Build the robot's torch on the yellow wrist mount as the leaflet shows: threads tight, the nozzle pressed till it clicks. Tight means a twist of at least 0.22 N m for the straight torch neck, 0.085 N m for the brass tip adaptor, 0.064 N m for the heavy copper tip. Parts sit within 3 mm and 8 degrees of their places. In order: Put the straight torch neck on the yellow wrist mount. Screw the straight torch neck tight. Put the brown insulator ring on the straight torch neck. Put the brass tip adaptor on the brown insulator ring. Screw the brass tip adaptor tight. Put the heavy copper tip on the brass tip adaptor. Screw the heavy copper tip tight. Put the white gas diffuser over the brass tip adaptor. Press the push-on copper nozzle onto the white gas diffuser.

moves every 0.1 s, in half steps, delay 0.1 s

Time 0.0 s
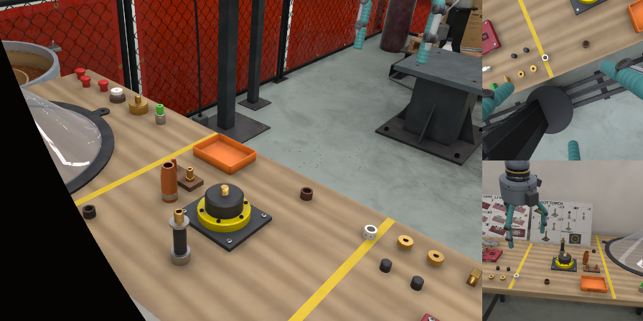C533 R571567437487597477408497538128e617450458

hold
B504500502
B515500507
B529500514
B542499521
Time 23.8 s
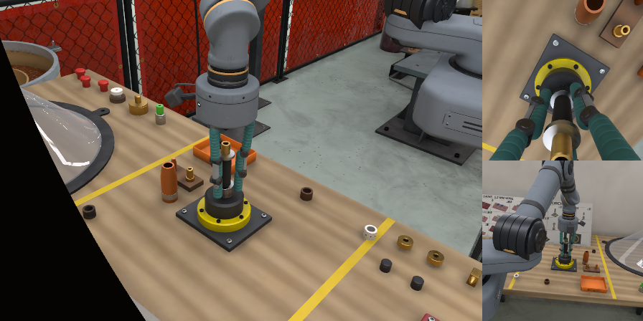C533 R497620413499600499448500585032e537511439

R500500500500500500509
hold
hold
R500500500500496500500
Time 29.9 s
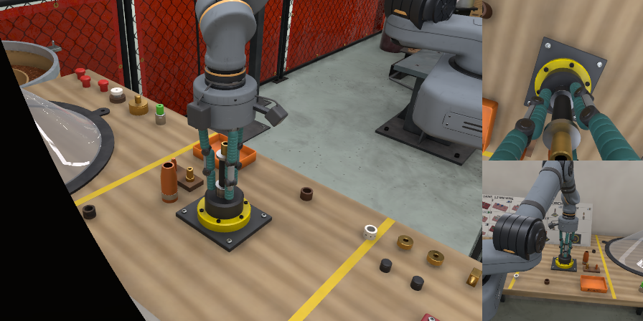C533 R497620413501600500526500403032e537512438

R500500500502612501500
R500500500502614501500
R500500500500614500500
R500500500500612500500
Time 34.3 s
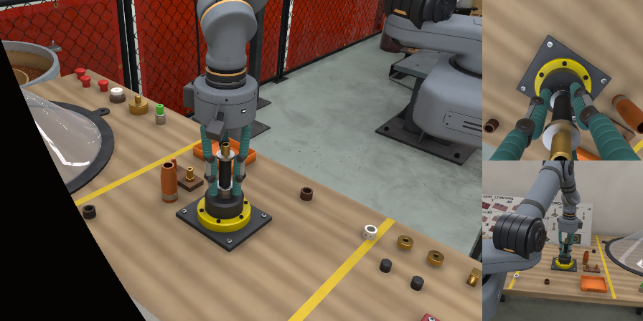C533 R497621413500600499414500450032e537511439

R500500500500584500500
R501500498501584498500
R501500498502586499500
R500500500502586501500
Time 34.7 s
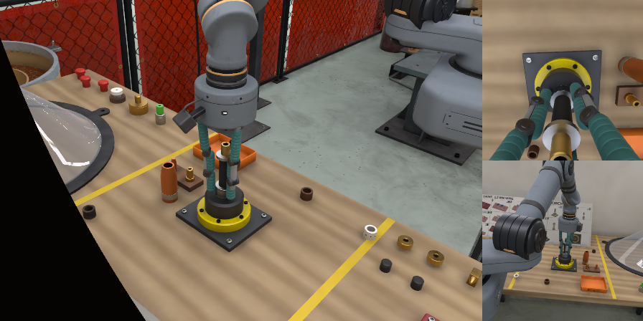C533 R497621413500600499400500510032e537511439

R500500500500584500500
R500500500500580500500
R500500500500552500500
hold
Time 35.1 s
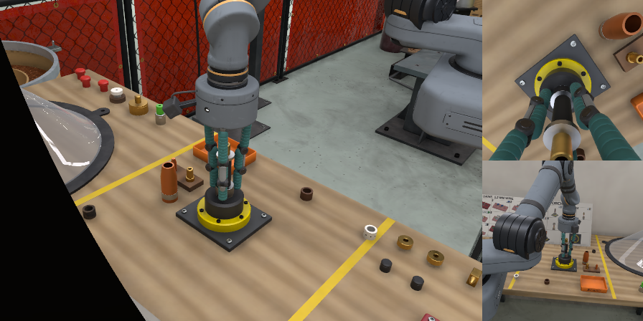C533 R497621413499600499421500561033e537511439

R500500500500494500500
hold
hold
hold
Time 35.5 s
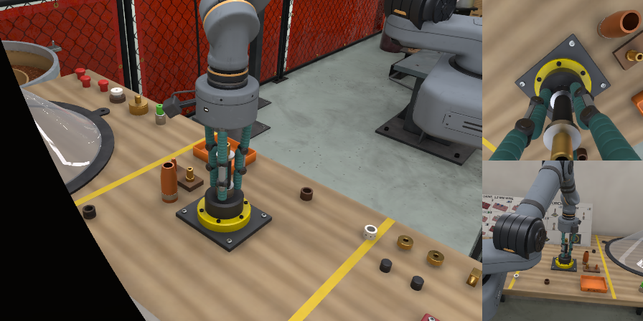C533 R497621413499600499420500561032e537511438

hold
R500500500500510500500
R500500500500520500500
R500500500500520500500
hold
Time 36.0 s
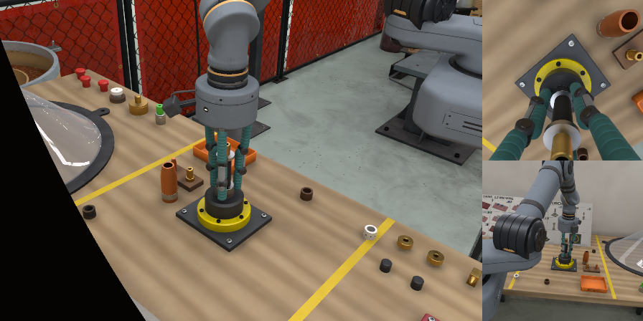C533 R497621413499600499422500563032e537511438

hold
R500500500500508500515
R500500500500506500514
hold
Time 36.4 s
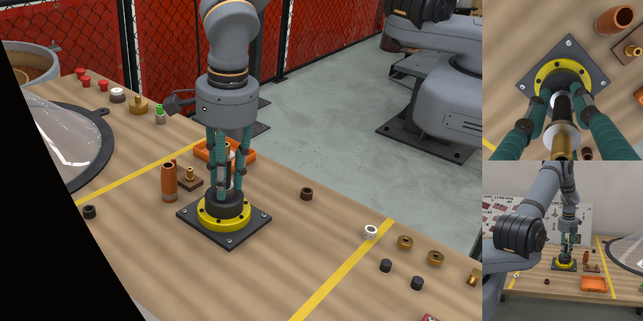C533 R497621413499600499425500567034e537511438

hold
hold
hold
R500476500500488500500
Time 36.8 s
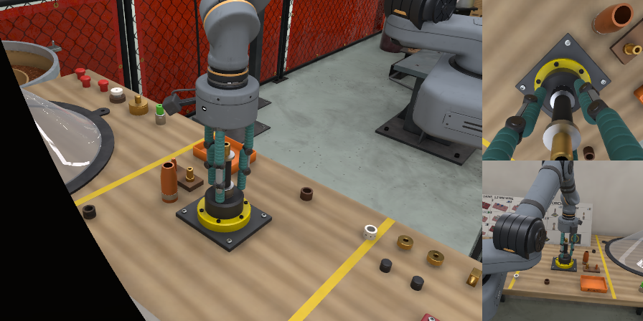C533 R497621413499600499427500568047e537511438

R500450500500472500500
R500422500500452500500
R500406500499436502492
R502400501497424510500
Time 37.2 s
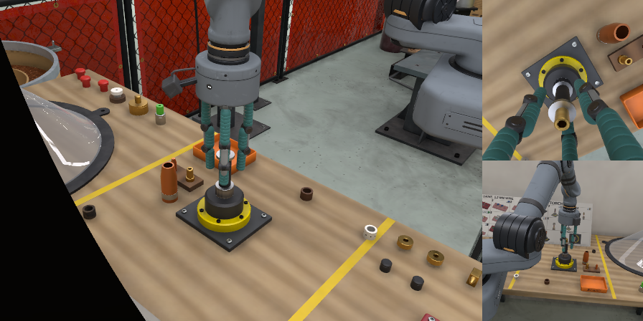C533 R497608413499600499412499547047e540506440

R509408505495420517500
R535438517493420525500
R559476526493420529500
R572510532501418525500
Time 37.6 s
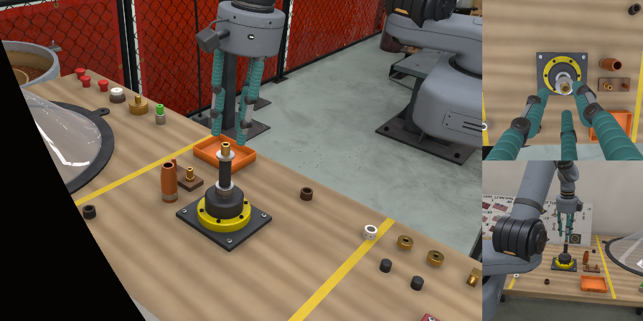C533 R501592415486599491402485490039e553493449

R574532532508416515500
R571546529514416508500
R568552531515416506500
R568558531515416506500
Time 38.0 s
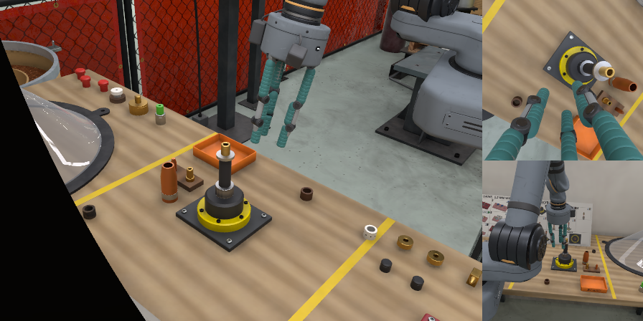C533 R517599421480597487429476433039e565488458

R568564533515416505500
R566572530521418494500
R562576529525424485500
R552574522523434480500
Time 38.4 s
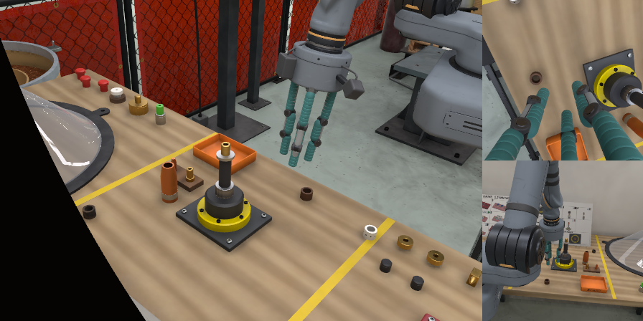C533 R531614428488599490482488402039e566490457

R539568518518448480500
R520558510510464488500
R507544504504478495500
R502524501500490500500
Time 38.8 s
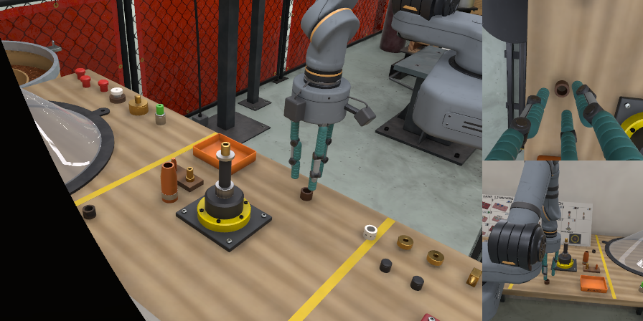C533 R538628431501600499515499401039e557499448

hold
R500500500500500500500
hold
hold
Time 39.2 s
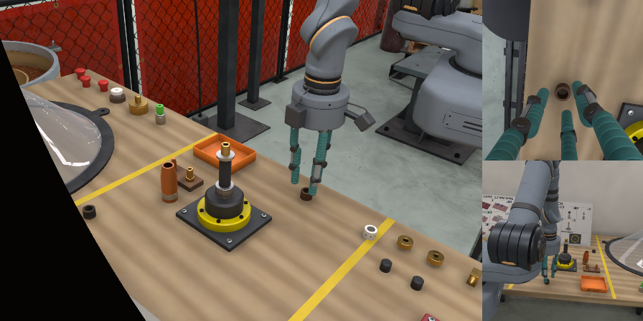C533 R538630431501600500518499402039e555501446

R500514500499500502500
R500528500501500504500
R502532501
R500526500
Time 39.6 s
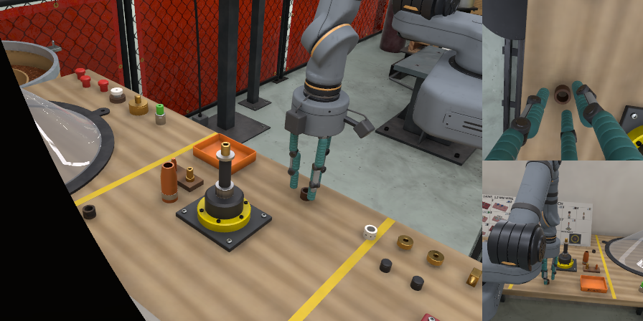C533 R538634431499600500518500402039e554503445

R500514500
hold
R500500500
R500500500500500500461
hold
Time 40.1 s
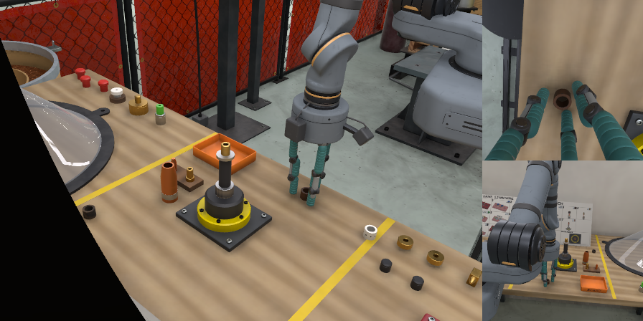C533 R538636431499600500518500402039e553506443

hold
hold
hold
hold
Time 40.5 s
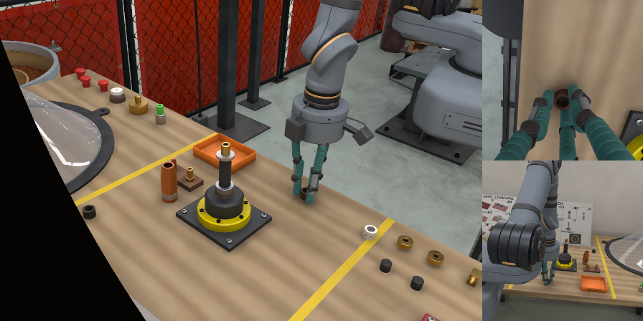C533 R538636431499600500518500402024e553506443

hold
hold
R500476500500498500500
R496450499498492501500
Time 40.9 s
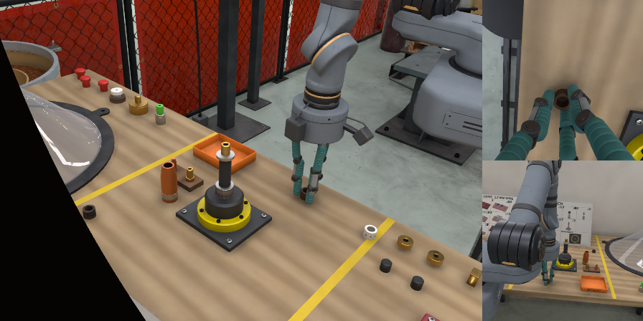C533 R538636431499600500518500402023e553506443

R481424492493482508500
R467408484490472514500
R449402476492462512500
R432404467498456508500
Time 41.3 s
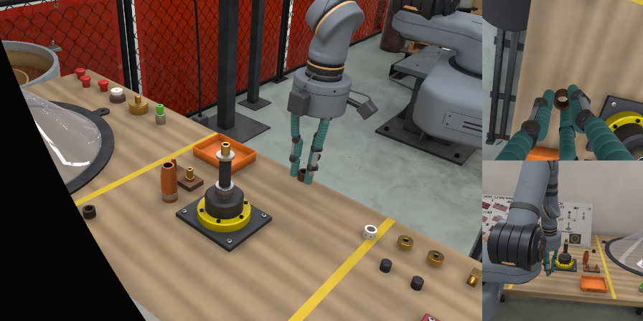C533 R535621429493600495530497405023e560495451

R418412461503454505500
R410420459505452506500
R408430458508454502500
R408438458509458497500
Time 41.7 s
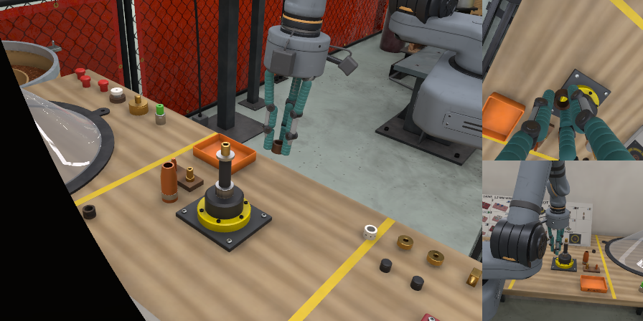C533 R518602422491599492560499420023e561490455

R416454460511466491500
R427472466511474491500
R449498476508482494500
R469514486505490497500
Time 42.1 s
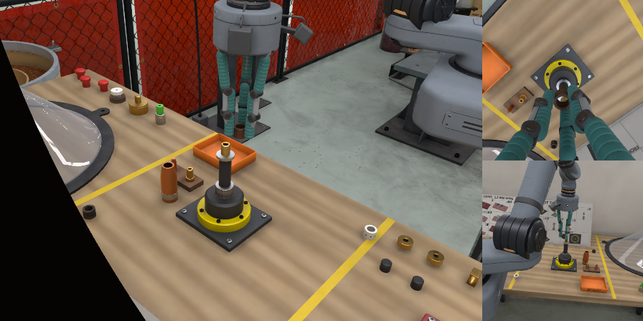C533 R501591414498600498579500438023e549495445

R485514494
R494506498499498502500
hold
hold
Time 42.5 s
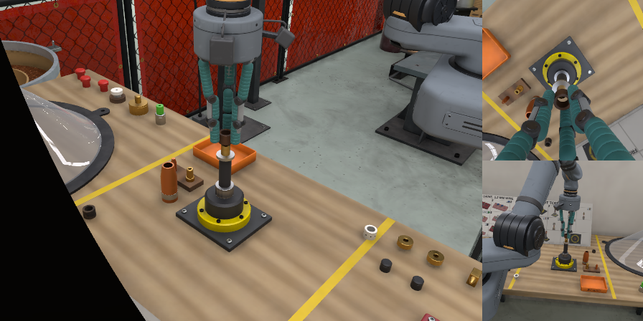C533 R497593413499600500582500442023e544499442

hold
R500504500
R501508502
R501510502
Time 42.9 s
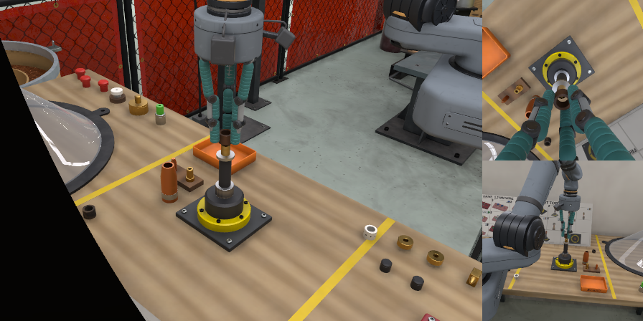C533 R497594413499600499582500442023e544499442

R501510502
R500512500
R500512500
R501510498
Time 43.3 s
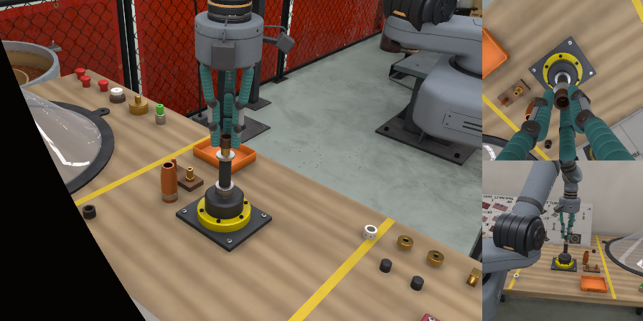C533 R497596413499600500582500442023e544499442

R500510500
R500512500
R500512500
R500512500
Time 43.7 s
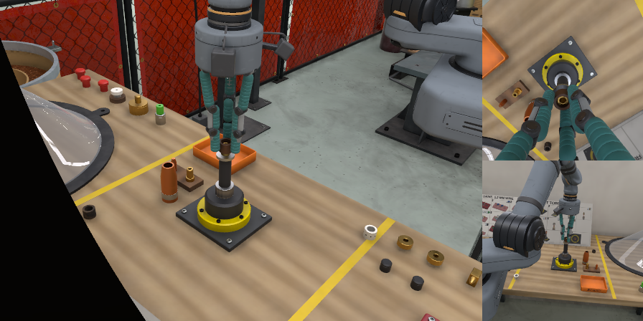C533 R497598413499600500582500442023e543500441

hold
R500502500
hold
hold
R500502500501500498514
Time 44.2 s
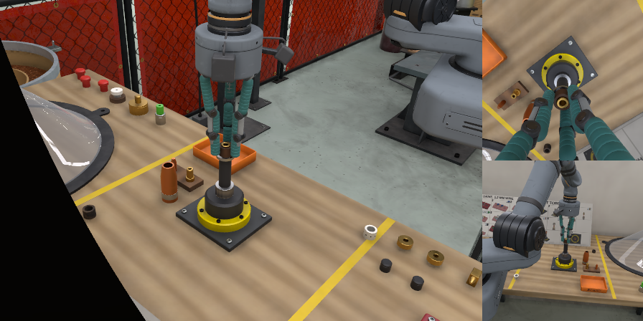C533 R497600413499600499582500442023e543501441

hold
R500502500500500500500
hold
R500498500
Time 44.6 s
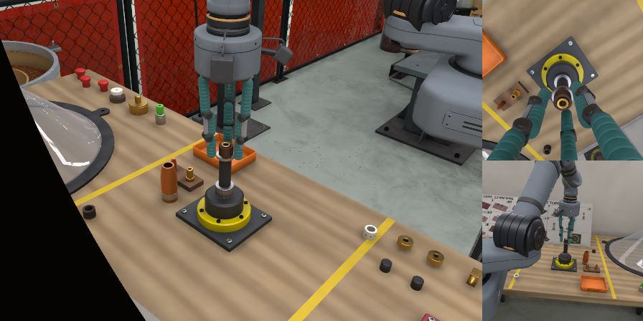C533 R497600413500600500582500442037e543501441

hold
hold
hold
R500476500499492502491
R498452501495482509500
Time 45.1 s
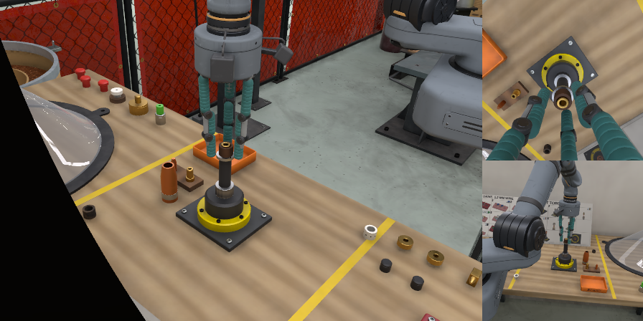C533 R497600413500600500582500442037e543501441

R486432512488470528500
R472432531483458543500
R456468558491446545500
R444520575506438537500
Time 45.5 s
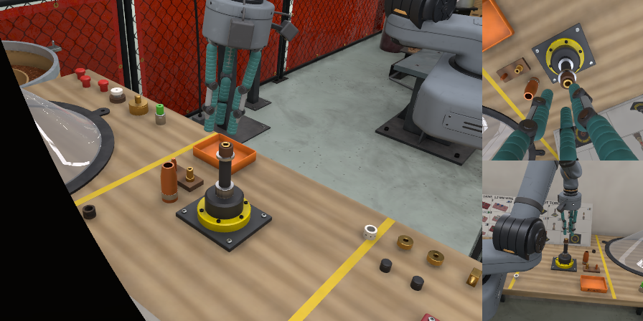C533 R494588416482598491591513461028e553492451

R442566575518434524500
R448590568526432512500
R462600558530434490500
R473600548529440471500
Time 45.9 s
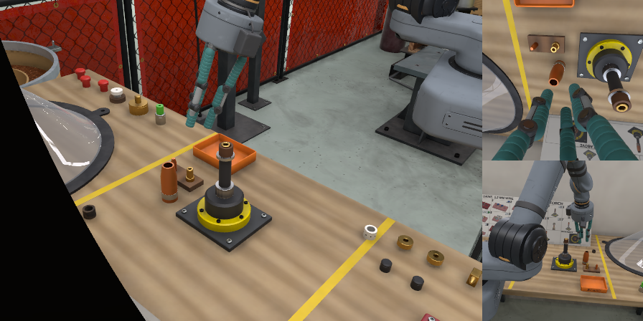C533 R483598431468594488594533509028e551496460

R483594530524450461500
R490584518518462461500
R500564508511476476500
R501546502504486493500
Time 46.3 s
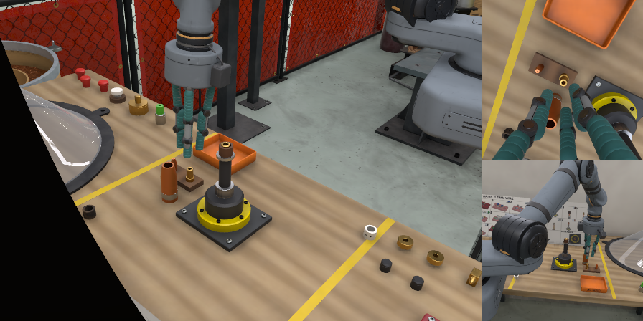C533 R478618439496600498588504548028e530514455

R501522502
hold
R500500500500500500500
hold
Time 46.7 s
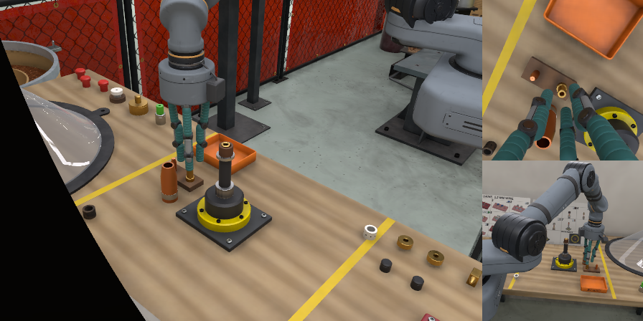C533 R479624440500600499585500553028e526519454

hold
R498518499501500502500
R498536499
R498542499
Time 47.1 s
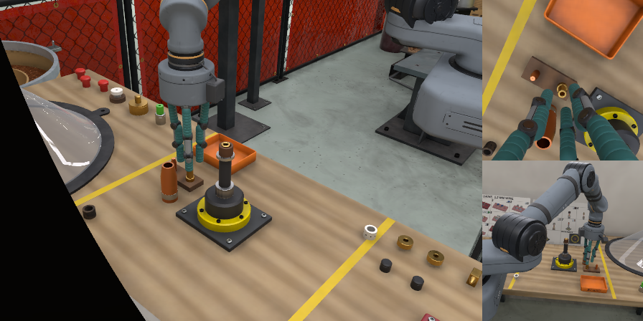C533 R478625439500600500585500553028e526520454

R498532499
R500518500499500502500
hold
hold
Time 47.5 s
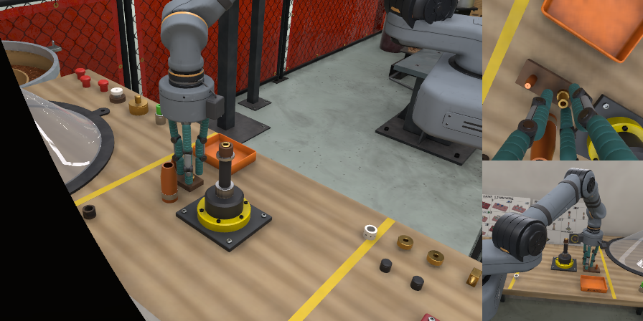C533 R478632439499600500585500553028e524524453

R500500500500500500472
hold
hold
hold
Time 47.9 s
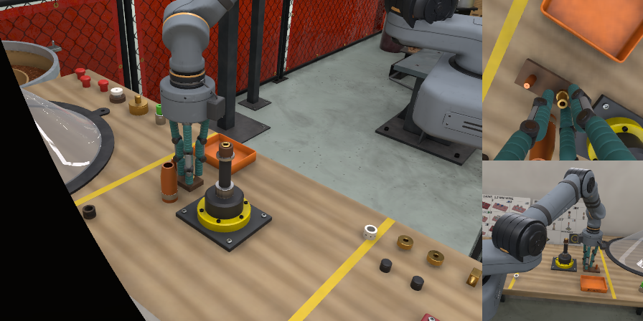C533 R478633439499600500585501553022e525524453

hold
hold
hold
hold
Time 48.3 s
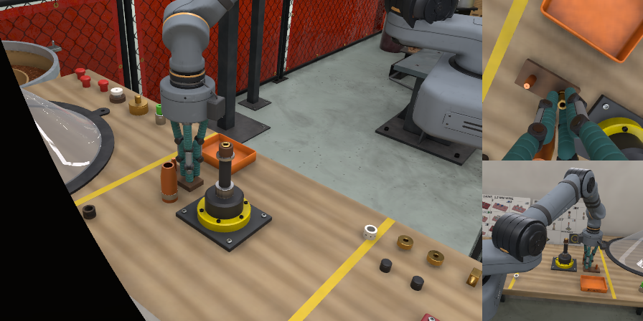C533 R478632439499600500585501553012e525524453

R500478500500498500500
R501454498499496504500
R503434488494486521500
R511422476491474537500e587418530
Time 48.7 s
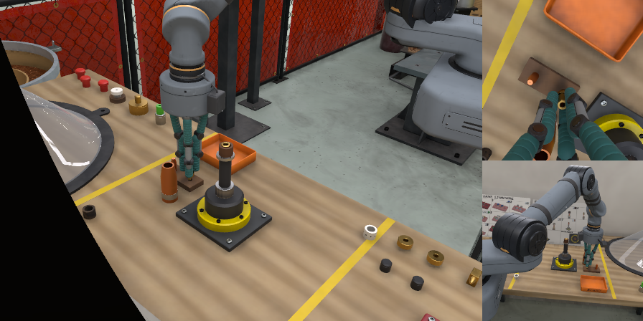C533 R478628439498600500584502555012e526520453

R523412463489462545500e605416533
R531406453492454541500e601424526
R535408446499448525500e578434513
R536412442508446507500
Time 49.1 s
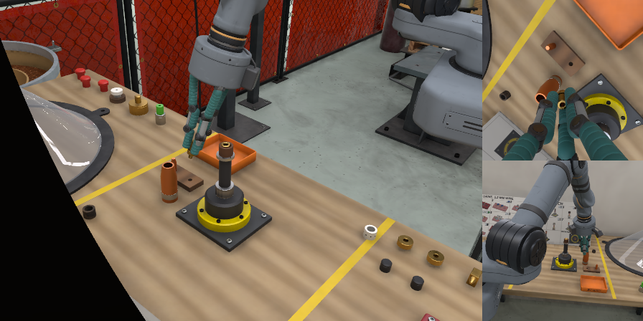C533 R482610432469594489562529573012e547503459

R538420442518450482500
R542428444525454466500
R541442445527462460500
R537462453523472465500
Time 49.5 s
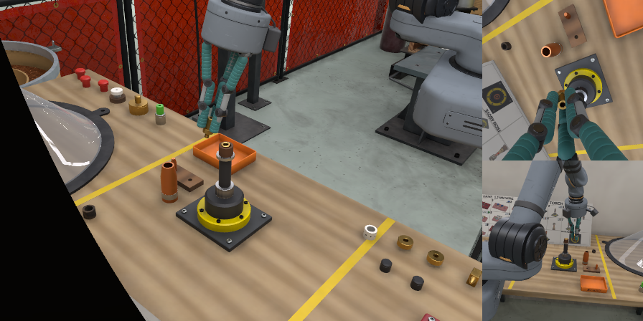C533 R491592420481598489533517593012e552495455

R526494468515482477500
R513518483507490490500
R506520495502496494500
hold
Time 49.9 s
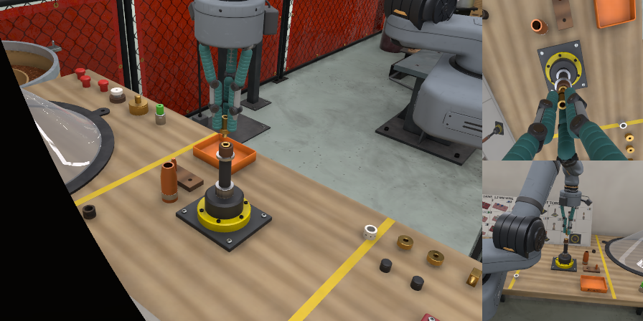C533 R497589413499600499520501598012e546498444

hold
R501498498
hold
hold
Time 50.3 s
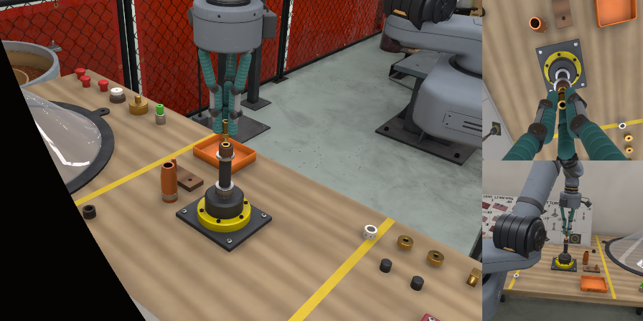C533 R497590413500600499519501598012e545499443

R500506500
R500514500501500502500
R500518500
R500516500502508501500
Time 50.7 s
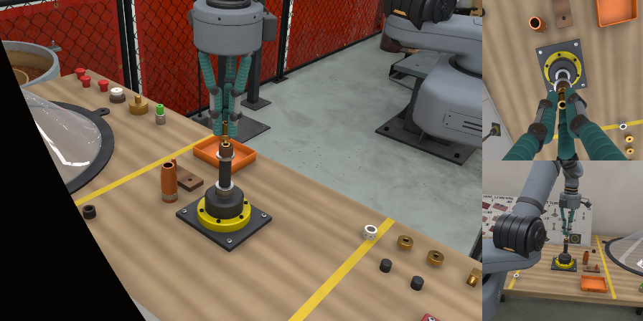C533 R497591413499600500519501598012e545499443

R500510500500544500500
R500504500500584500500
R500502500500606500500
R500502500502610501500
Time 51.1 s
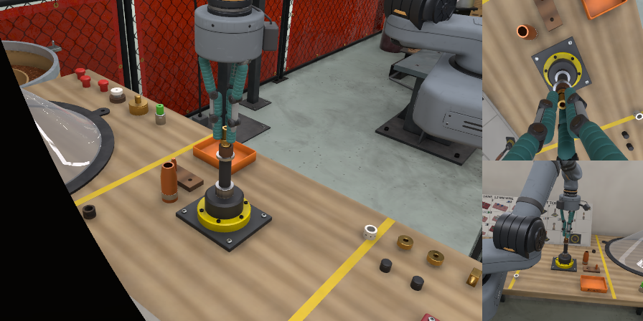C533 R497593413499600500549500587012e545500442

R500502500502610501500
R500502500502608501500
R500502500500608500500
R500502500500610500500
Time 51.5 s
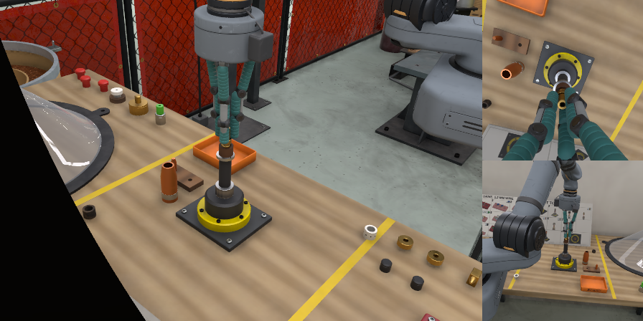C533 R497593413499600501597500524012e544499442

R500502500502610501500
R500502500502610501500
R500502500500610500500
R500502500500608500500e497508503
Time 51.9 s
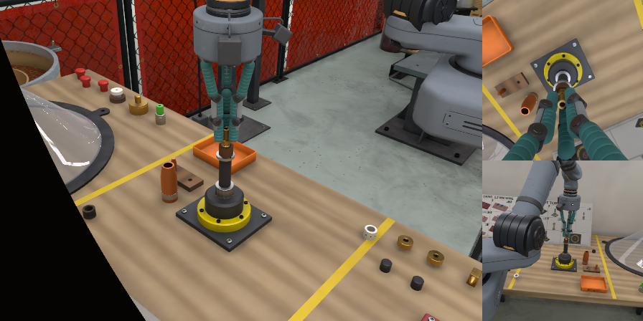C533 R497593413500600501584501446012e544499441

R500502500501608498500
R500502500500610500500
R500502500502610501500
R500502500502610499500
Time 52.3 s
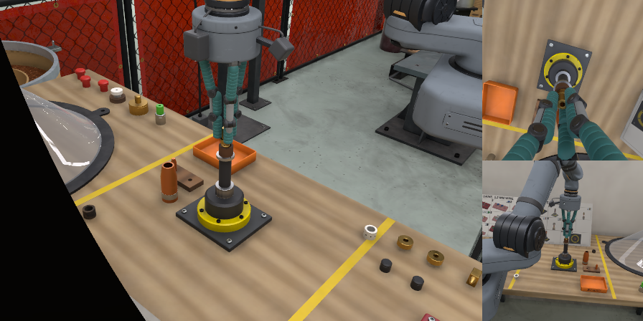C533 R497593413501600500519500402012e544500442

R500502500501610498500
R501502498500610500500
R501502498500608500500
R501502498500608500500
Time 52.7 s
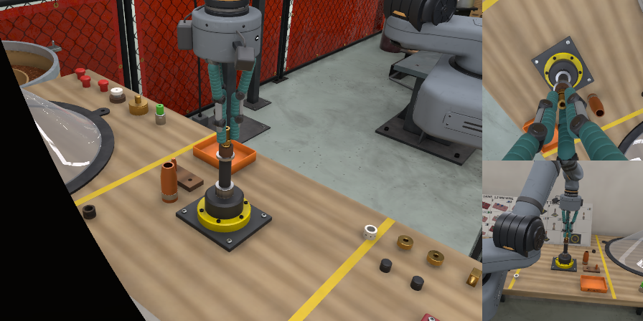C533 R497593413501600499442500419012e544499442

R501502498500610500500
R500502500502610499500
R501502498502610499500
R501502498502610501500
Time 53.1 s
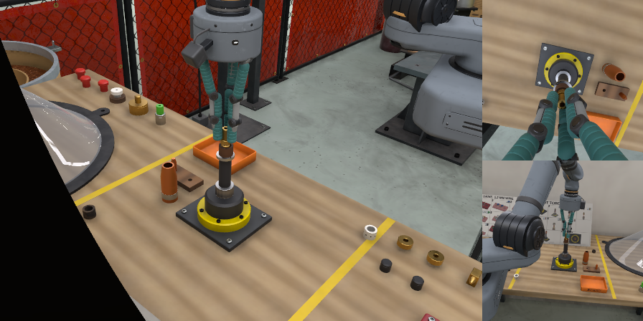C533 R497593413500600499401500486012e544498442

R500502500500608500500
R500502500500608500500
R501502498500610500500
R501502498500602500500e500502500
